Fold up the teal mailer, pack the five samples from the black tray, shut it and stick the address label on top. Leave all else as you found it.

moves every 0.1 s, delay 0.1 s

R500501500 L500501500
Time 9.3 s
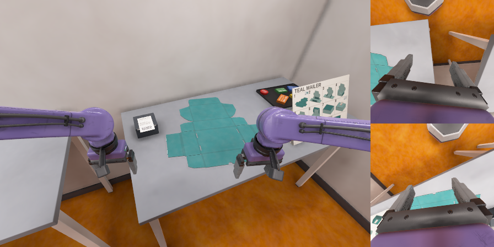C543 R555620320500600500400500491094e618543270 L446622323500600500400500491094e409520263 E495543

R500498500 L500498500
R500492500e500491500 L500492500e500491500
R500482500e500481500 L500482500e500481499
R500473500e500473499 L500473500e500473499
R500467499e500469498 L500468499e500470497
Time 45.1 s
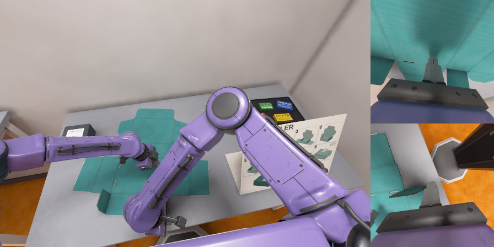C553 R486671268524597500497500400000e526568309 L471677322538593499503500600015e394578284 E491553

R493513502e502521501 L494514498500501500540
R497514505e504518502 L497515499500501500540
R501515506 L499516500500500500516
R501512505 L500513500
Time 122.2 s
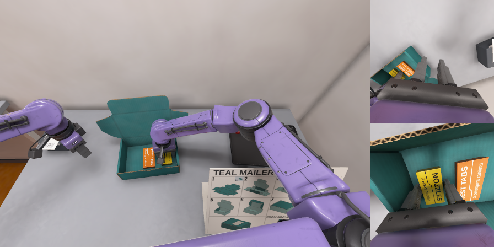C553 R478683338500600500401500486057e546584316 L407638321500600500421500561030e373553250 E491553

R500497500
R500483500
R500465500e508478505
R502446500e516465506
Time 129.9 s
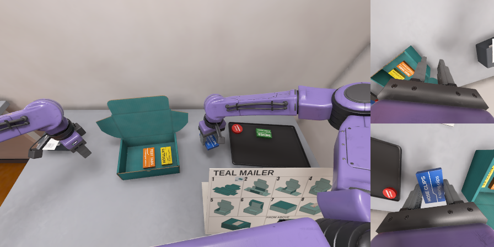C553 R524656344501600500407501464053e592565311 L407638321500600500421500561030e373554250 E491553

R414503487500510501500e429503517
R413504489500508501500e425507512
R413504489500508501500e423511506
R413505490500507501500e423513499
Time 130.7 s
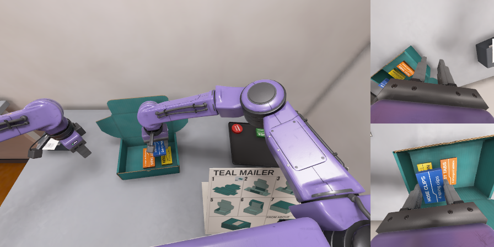C553 R469658336501600499401501483053e543571316 L407638321500600500421500561030e373554250 E491553

hold
R495501501
hold
hold
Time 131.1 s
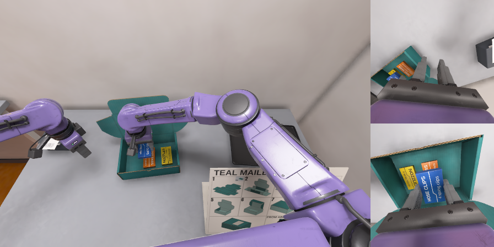C553 R457658335500600500401500486053e533574313 L407638321500600500421500561030e374554250 E491553

R500519501
R500537500
R500550499e492530493
R500549500e492531492
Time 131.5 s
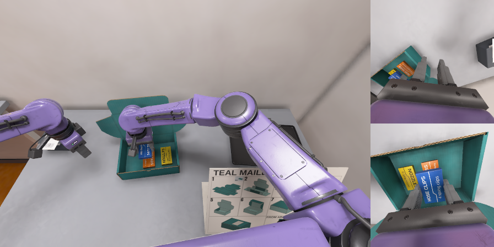C553 R457662335500600500401500486053e532576312 L407638321500600500421500561030e373554250 E491553

R500542500e493528492
R500533500
R500521500
hold
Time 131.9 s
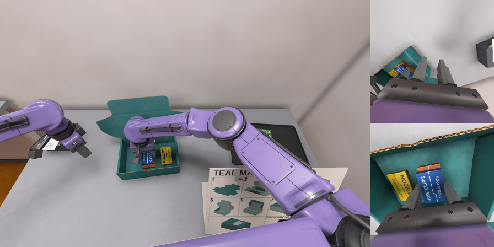C553 R457677335500600500401500486053e528586309 L407638321500600500421500561030e373554250 E491553

hold
hold
hold
R501503500500500500510
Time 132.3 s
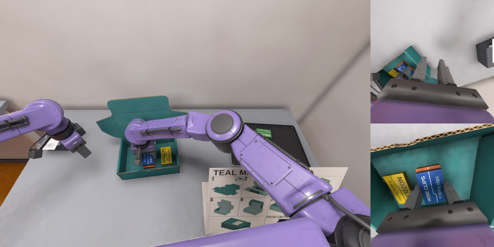C553 R457679335500600500401500486053e528587309 L407638321500600500421500561030e373554250 E491553

R501503500500500500509
hold
hold
R500491500
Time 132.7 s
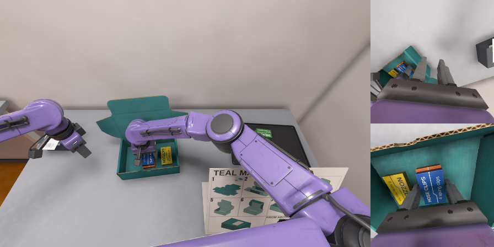C553 R458679335500600500401500486062e528587309 L407638321500600500421500561030e373554250 E491553

R500474500
R502455500
R506440501500501500500e519460514
R520442502500503500500 Le501499501
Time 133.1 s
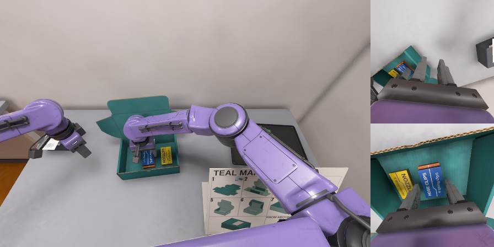C553 R458670335500600500401500486062e530583310 L407638321500600500421500561030e373554250 E491553

R540456504499505500500
R561474506499507500500e561466516
R577488509499509499500e571473513
R584496509499510499500e575479508
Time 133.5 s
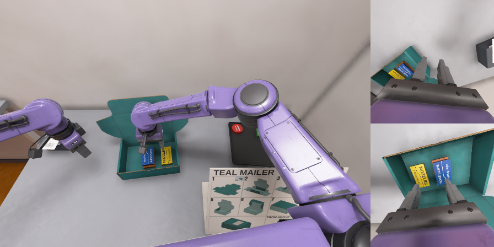C553 R470656336499600501400499491062e542569316 L407638321500600500421500561030e374553250 E491553

R587499510499511499500e576483502
R587501510499514499500e575486496
R587502511499517499500e573488490
R587502514499521499500e569490485
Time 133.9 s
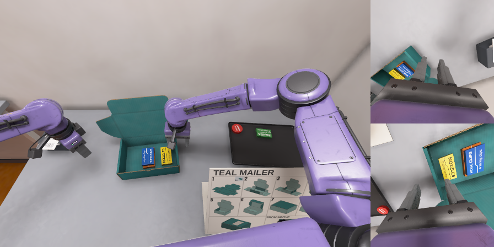C553 R497655340500600500400500504062e566563318 L407638321500600500421500561030e373553250 E491553

R586504516499525500500e565493481
R586505520500530500500e560496478
R585507522500535499500e555498476
R585508524500539499500e549501475
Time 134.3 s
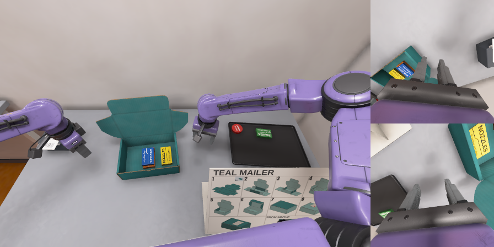C553 R524656345499600500405499531062e588561312 L407638321500600500421500561030e373553250 E491553

R584508525499541499500e543503475
R584508525499542499500e540505474
R584508526500542499500
R583508525500541500500
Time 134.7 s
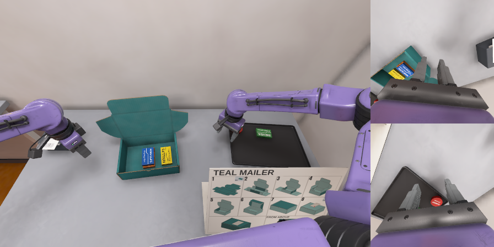C553 R551658353500600500428500570062e603562304 L407638321500600500421500561030e373553250 E491553

R583509525500541500500e525507479
R583508525500541500500e519508484
R583508526500542499500e513509489
R583508526500542499500e508509493
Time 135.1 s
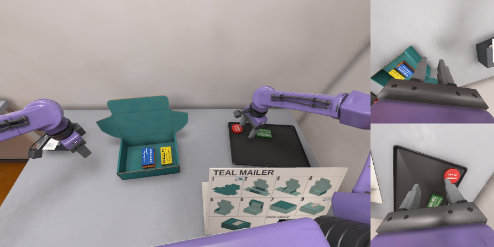C553 R577661361499600500467500594062e611564297 L407638321500600500421500561030e373553250 E491553

R583508526500542499500e503511498
R569506521500535499500e500510501
R545504514
R520502506501510499500
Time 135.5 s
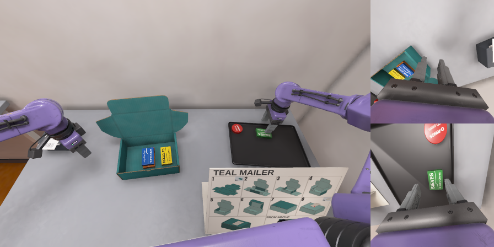C553 R602663369499600499510501599062e613567296 L407638321500600500421500561030e373553250 E491553

hold
hold
hold
R500514501500500500507
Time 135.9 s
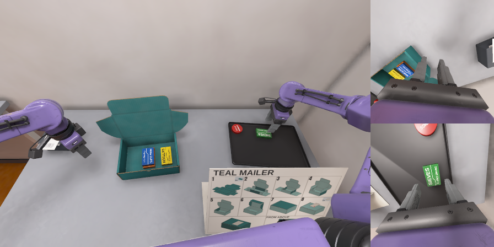C553 R606663370500600500515500599062e613568296 L407638321500600500421500561030e373553250 E491553

R500528501
R499537501
R498538501500501500500
R499532501
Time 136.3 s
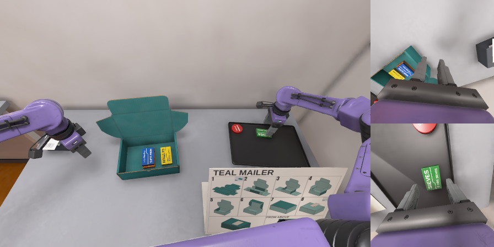C553 R605671370500600500516500599069e611571299 L407638321500600500421500561030e373553250 E491553

R500528500
R500524500
R500522500
R500516500
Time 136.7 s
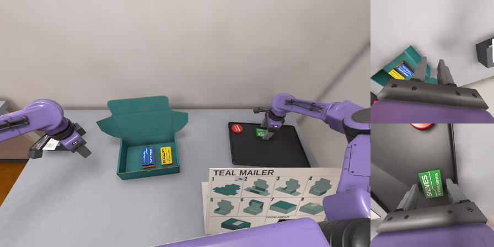C553 R605680370500600500517500599069e607576302 L407638321500600500421500561030e373553250 E491553

hold
R500504500
hold
hold
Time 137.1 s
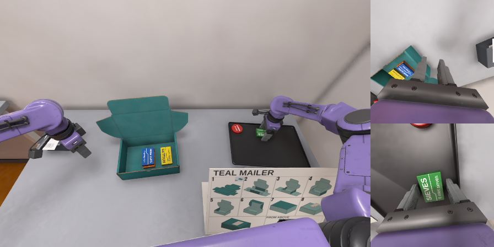C553 R605683370500600500516500599069e606578302 L407638321500600500421500561030e373553250 E491553

hold
R500501500500500500460
R500501500500500500460
R500501500500500500460
R500501500500500500490
